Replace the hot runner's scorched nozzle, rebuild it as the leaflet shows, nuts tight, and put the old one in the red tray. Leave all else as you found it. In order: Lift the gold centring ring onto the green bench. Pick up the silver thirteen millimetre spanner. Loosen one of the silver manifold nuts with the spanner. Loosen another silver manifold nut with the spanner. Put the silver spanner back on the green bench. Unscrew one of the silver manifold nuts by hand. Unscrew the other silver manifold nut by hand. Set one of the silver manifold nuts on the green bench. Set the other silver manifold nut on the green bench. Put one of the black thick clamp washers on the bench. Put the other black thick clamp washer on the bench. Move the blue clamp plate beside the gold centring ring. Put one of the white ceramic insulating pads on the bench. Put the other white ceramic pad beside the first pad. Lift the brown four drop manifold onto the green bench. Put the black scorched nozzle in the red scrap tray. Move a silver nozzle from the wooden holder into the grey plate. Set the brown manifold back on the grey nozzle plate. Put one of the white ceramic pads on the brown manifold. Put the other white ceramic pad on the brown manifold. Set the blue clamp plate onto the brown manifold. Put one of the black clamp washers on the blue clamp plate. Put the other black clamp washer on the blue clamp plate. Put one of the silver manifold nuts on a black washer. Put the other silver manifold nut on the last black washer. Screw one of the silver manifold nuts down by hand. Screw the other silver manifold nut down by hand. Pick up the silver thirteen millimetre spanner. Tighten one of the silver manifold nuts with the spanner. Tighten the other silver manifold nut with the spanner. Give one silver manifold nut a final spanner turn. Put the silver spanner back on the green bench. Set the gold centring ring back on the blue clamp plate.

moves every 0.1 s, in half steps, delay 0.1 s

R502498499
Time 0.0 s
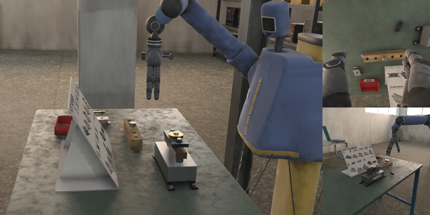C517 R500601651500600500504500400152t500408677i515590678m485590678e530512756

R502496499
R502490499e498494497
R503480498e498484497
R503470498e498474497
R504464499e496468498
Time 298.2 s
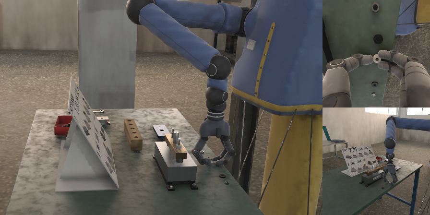C517 R559651583504600501598496520010t500482658i515514660m485515660e487519651

Rt500502500
Ri500499500
Rm500498499
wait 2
Ri500498500
hold
Rt500502500
hold
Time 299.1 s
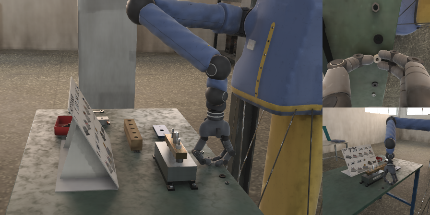C517 R559651583504600501598496520009t500483658i515514660m485514660e487519651

Ri500498499m500498499
R502494499t500502499m500497499
R502490499
R503482500
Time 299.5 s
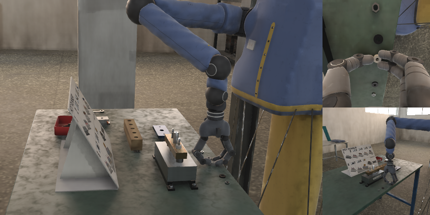C517 R559650583504600501598496520008t500483658i515514660m485514660e487518651

R503478500m500499500
R503480500t500502500
R503484500
hold
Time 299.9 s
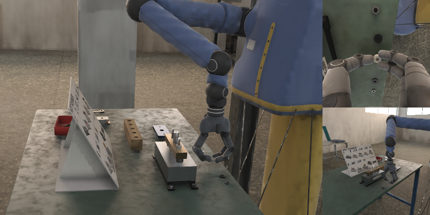C517 R559647584504600501598496520008t500483658i515514660m485514660e487516652

hold
hold
hold
R500480497
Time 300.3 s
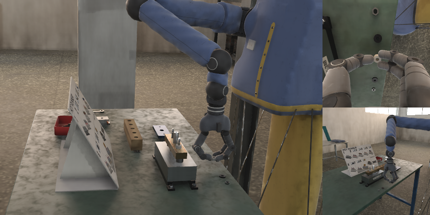C517 R559646584504600501598496520008t500483659i515514660m485514660e486515652

R495460496
R478434494e494448522
R461416492
R442408486
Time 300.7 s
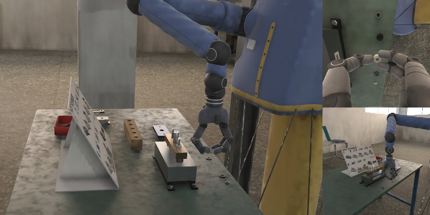C517 R556636583504600501598496520008t500483659i515514660m485514660e486510654

R431414485
R418418482t500502498m500498499
R416424481t500503498i500497499m500497499e492448546
R410436480e494454542
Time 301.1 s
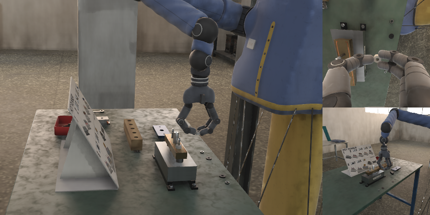C517 R540618580504600501598496520008t500483658i515514660m485514660e484497664

R409448479t500502499i500498499e495466534
R423476481m500498499e494488519
R444506485e495506506
R471520492
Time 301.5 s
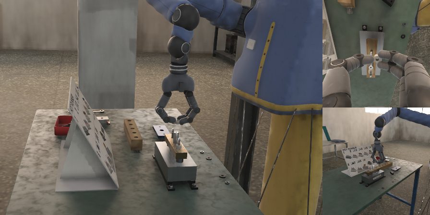C517 R522611576505600501598495520007t500483658i515513660m485513660e483489671

R492518496
hold
R504502499
R503498500
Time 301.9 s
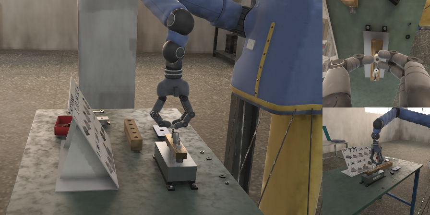C517 R520614575505600501598495520007t500483658i515513660m485513660e482491671

hold
hold
R503500498
R504502499
R503504500
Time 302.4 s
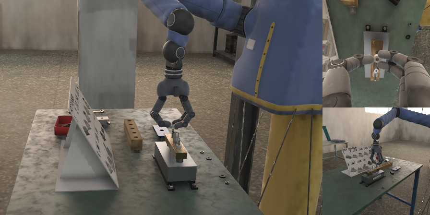C517 R520614576504600501598496520007t500483658i515513660m485513660e482491671

R503506500
R502506499
R503508498
R503514498
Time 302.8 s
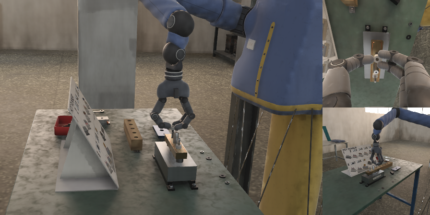C517 R520616576504600501598496520007t500483658i515513660m485513660e482492671

R503522500
R503528500
R503530500
R502522499
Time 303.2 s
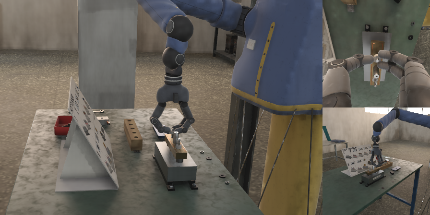C517 R520620576504600501598495520007t500483658i515513660m485513660e481496670

R503514498
R504504499
hold
hold
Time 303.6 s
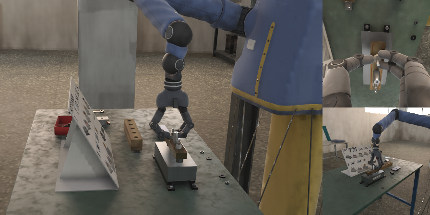C517 R520624576504600501598496520007t500483658i515513660m485513660e481498669

hold
Rt500501500i500499500m500499500
Rt500500501i500499500m500499500
Rt500498500i500502500m500502500
Rt500497500i500503500m500503500
Rt500496500i500504500m500505500
Rt500493501i500508500m500508500
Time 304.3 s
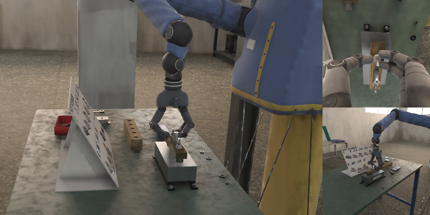C517 R520624576504600501598496520011t500482658i515515660m485515660e481498669

Rt500493501m500506500
Ri500504500
Rt500496500
Rt500498500
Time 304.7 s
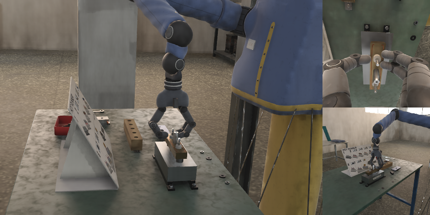C517 R520624576504600501598496520024t500475659i515522660m485522660e481498669

Rt500502500
Rt500503500
hold
hold
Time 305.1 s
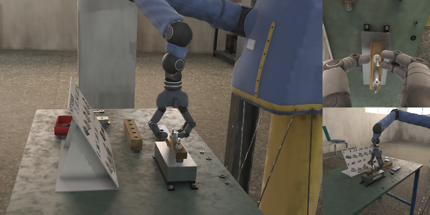C517 R520624576504600501598496520024t500475659i515522660m485522660e481498669

R503486500
R503470500t500501500
R503446498
R503432498e508456511
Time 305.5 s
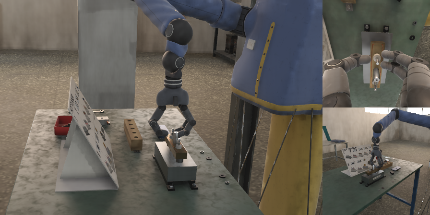C517 R520621576504600501598496520023t500476659i515522660m485522660e481496670

R502440499
R503460500
R502480499
hold
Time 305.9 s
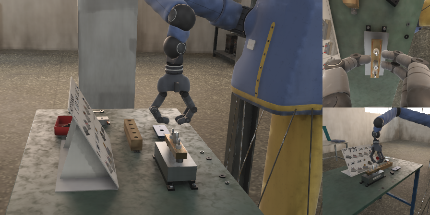C517 R520610576504600501598496520023t500476659i515522660m485522660e482489672

R503498498500498500500
hold
hold
hold
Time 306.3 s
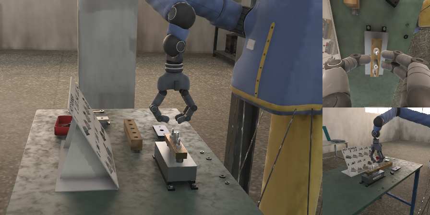C517 R520609576504600501598496520023t500476659i515522660m485522660e483488672

Rt500492507i500508507m500508507
Rt500474518i500529518m500529518
Rt500448519i500546519m500546519
Rt500444509i500552510m500552510
Rt500462500i500535501m500535501
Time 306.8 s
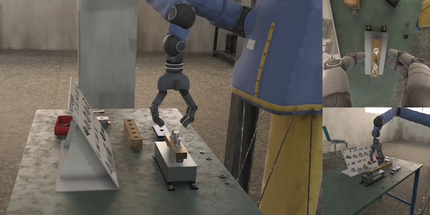C517 R520609576504600501598496520059t500459673i515540674m485541675e483488672

Rt500481497i500519498m500520498
Rt500493498i500511498m500510498
hold
R502498503t500504500i500497499m500498499
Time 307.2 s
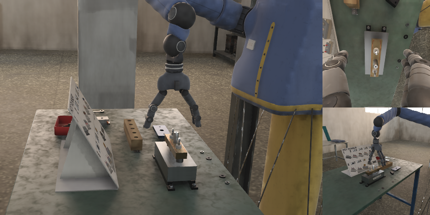C517 R520609576504600501598496520152t500409677i515587679m485588679e483488672

R501502514t500512500i500489500m500489500
R498508534t500512500i500489500
R497518565t500510499i500490499m500490499
R493526590500502503500t500507499i500490499m500490499e469512571
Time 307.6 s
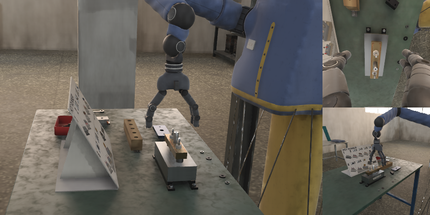C517 R519610579504600501598496521138t500419677i515579679m485580679e481489675

R491532604t500506500i500489500m500490500e467514583
R492534612t500506500i500488500m500489500e468516590
R492534612501500502500t500506500i500488500m500488500
R492532612t500507500i500488500m500489500
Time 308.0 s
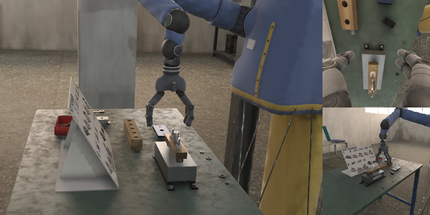C517 R518616600503600500598497520116t500428677i515566678m485567678e475491692

R492534612501500502500t500508500i500488500m500489500
R492532612t500508500i500488500m500488500e480520600
R492532612501500502500t500509500i500490500m500488500e486518601
R490532610t500509500i500495500m500495500e488524604
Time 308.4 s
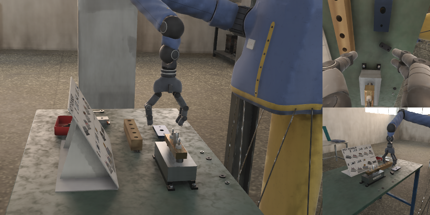C517 R516623621501600500598499520095t500436677i515553678m485555678e470495713

R492532606501500502500t500509500i500497500m500495500e492526602
R492530599501500502500t500509500e496522598
R495522576t500502500i500497500
R499512548t500511499i500490499m500490499
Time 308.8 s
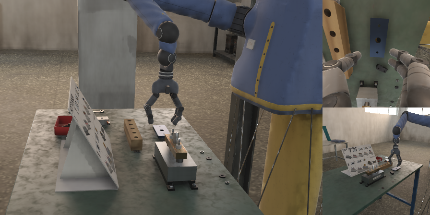C517 R513631647500600499598500520075t500448677i515546678m485545678e469500734

R500504520t500501500i500499500m500499500
Rt500511499i500494499m500494499
R502498499t500499500i500505500m500504500
Rt500499500m500504500
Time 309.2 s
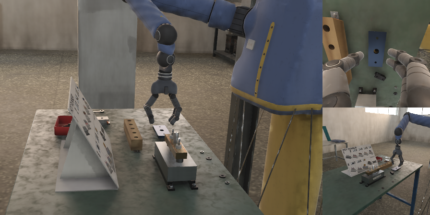C517 R513633653500600500598500520063t500455676i515540678m485541678e469502740

hold
hold
R503512500
R502528499
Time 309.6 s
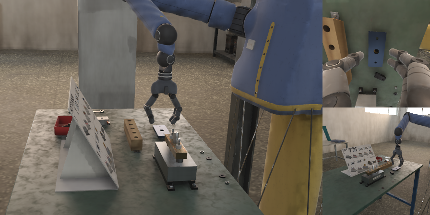C517 R513633654500600500598500520067t500454676i515544678m485544678e469501740

R502542499
R503548500
R503540500e495530496
R503526500
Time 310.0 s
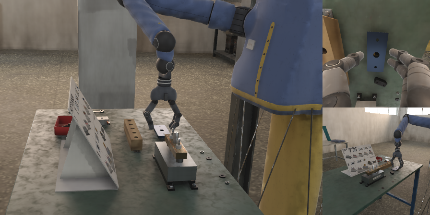C517 R513641654500600500598500520068t500454676i515545678m485544678e468508739

R503508498
hold
hold
Rt500504500i500496500m500496500
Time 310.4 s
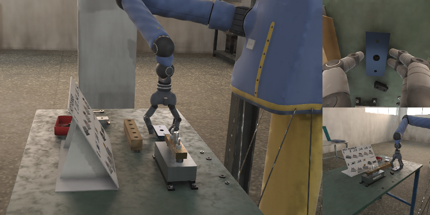C517 R513645654500600500598500520068t500454676i515545678m485544678e467510738

Rt500505500i500495500m500495500
Rt500505500m500495500
Rt500505500i500496500m500495500
Rt500505500i500496500m500495500
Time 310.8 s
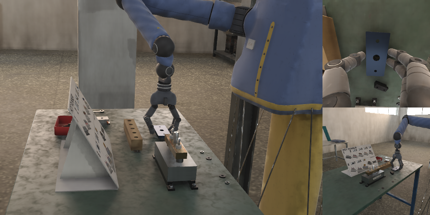C517 R513645654500600500598500520059t500459677i515540678m485540678e467510738

Rt500505500i500496500m500495500
Rt500501500i500496500m500501500
Rt500505499m500496499
Rt500517496i500488498m500487497
Rt500528491i500480495m500478494
Rt500530490i500477494m500476494
Rt500531489i500476493m500475493
R503498500
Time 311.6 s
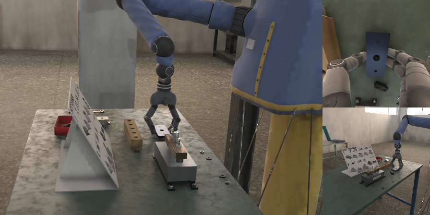C517 R513645654500600500598500520050t500464676i515536678m485536678e467510738

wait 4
R502492499
R502488499
R503480498
R504474499
R503474498
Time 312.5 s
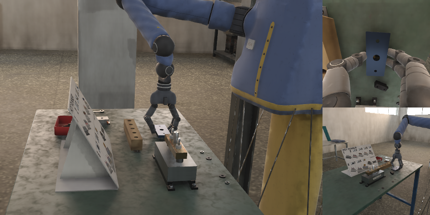C517 R513644654500600500598500520050t500464676i515536678m485536678e467509738

R502476499
R502482499
hold
hold
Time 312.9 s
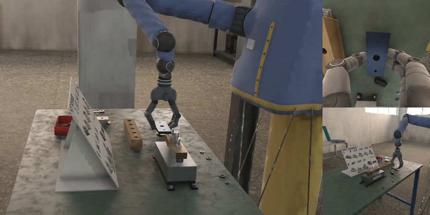C517 R513640654500600500598500520050t500464676i515536678m485536678e468507739

R503486490
R506476481
R508464461
R511456444
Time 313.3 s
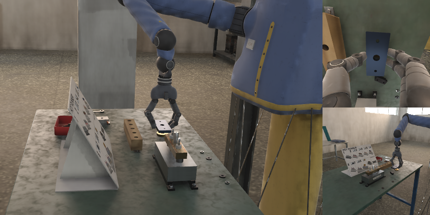C517 R513637651500600500598500520050t500464676i515536678m485536678e468506737

R511450429e507462437
R513446418
R512446413
R514446412
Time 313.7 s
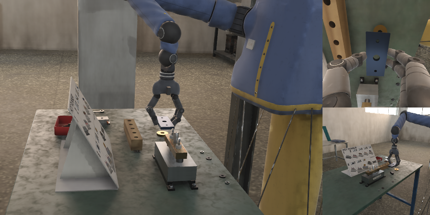C517 R515628636500600500598500520049t500464676i515536678m485536678e469498724

R514450412e514472429
R512450410e517472427
R514450409498500501500e519476428
R514452409e519474433
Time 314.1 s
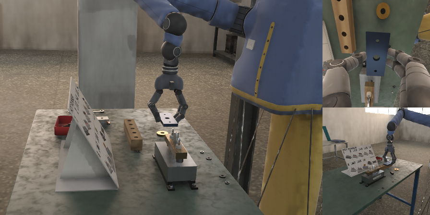C517 R517618617500600500598500520049t500464676i515536678m485536678e472492708

R514456409e523478430
R513456408e524480429
R514458409e525484431
R514460409e529484428
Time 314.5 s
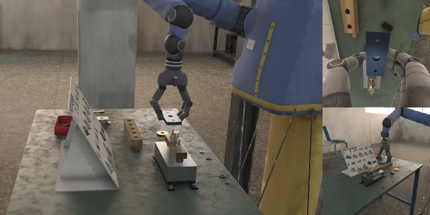C517 R518611601500600500598500520049t500464676i515536678m485536678e476487692

R514464406e529488428
R515468404e532492426
R515476404e533498425
R514486409e533504425
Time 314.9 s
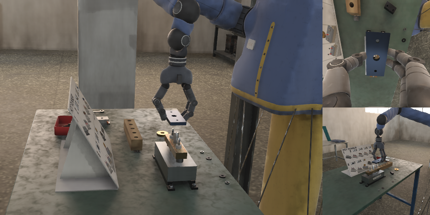C517 R521604578500600500598500520049t500464676i515536678m485536678e483484676

R511506429e523514440
R508524454e513524458
R504528479e503524478
R502518496
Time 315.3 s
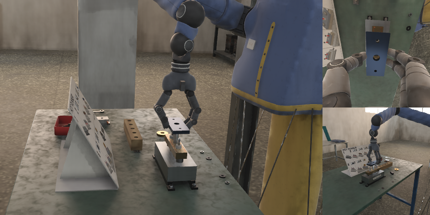C517 R522608565500600501598500520049t500464676i515536678m485536678e488486662

hold
R503498500
hold
hold
R503496500
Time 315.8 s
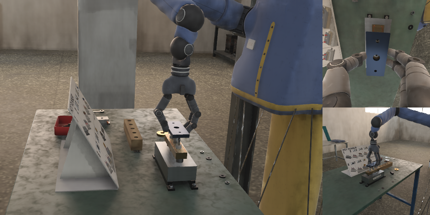C517 R522610565500600500598500520049t500464676i515536678m485536678e488488661

R504498502
R504500502
R503504500
R503508500
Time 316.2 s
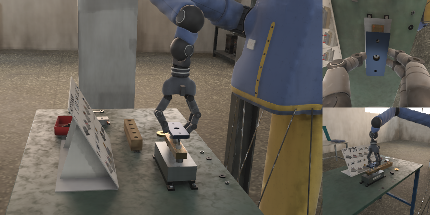C517 R523611565500600500598500520049t500464676i515536678m485536678e488488661

R503508500
R503508500
R503510500
R503510500
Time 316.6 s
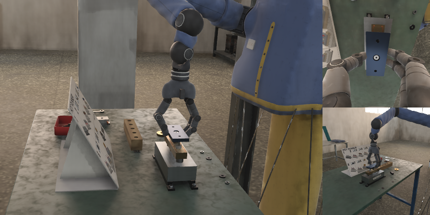C517 R522614565500600500598500520049t500464676i515536678m485536678e487490661

R503510500
hold
hold
hold
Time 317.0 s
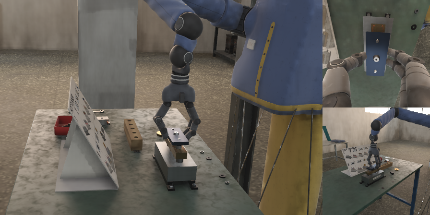C517 R522616565500600500598500520049t500464676i515536678m485536678e487492660

hold
R502502499
R502508499
R503506500
hold
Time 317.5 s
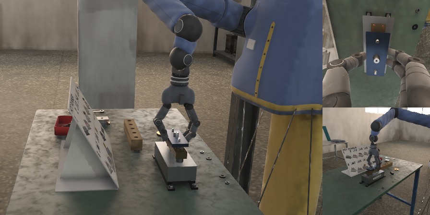C517 R522618565500600500598500520049t500464676i515536677m485536678e487493660

hold
R503500500t500516496i500488498m500487498
Rt500501500i500499500m500499500
Rt500499500i500501500m500501500
Rt500498500i500503500m500503500
Rt500497500i500503500m500504500
Rt500492500i500508500m500508500
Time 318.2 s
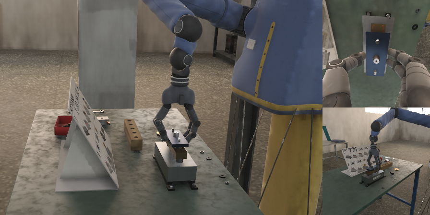C517 R522618565500600500598500520054t500462677i515538678m485538678e486494660

Rt500492500i500506500m500506500
hold
hold
Ri500501500
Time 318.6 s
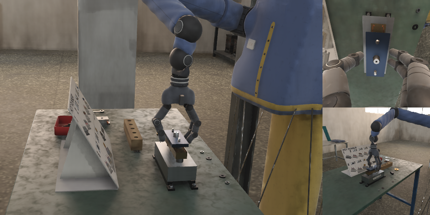C517 R522618565500600500598500520069t500453676i515545678m485545678e486494660

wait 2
R503484498
R503470498
R503460500
R503464500
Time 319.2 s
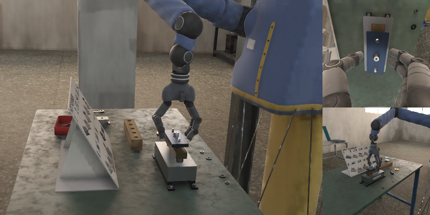C517 R523615565500600500598500520070t500453676i515545678m485545678e487492661

R502476499
hold
hold
hold
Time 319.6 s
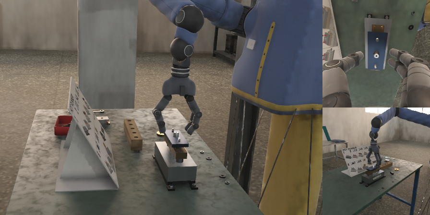C517 R522611565500600500598500520070t500453676i515545678m485545678e487489662

Rt500498501i500503501m500503501
Rt500487504i500514503m500514503
Rt500475504i500526503m500526503
Rt500465501i500537500m500537500
Rt500471497i500527498m500527498
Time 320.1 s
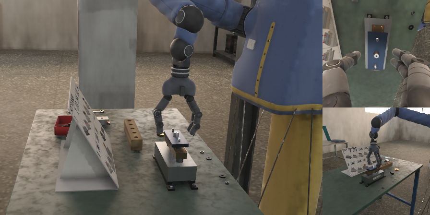C517 R522611565500600500598500520097t500439680i515559681m485559681e487489662

Rt500484497i500519497m500519497
Rt500490497
hold
Rt500497499
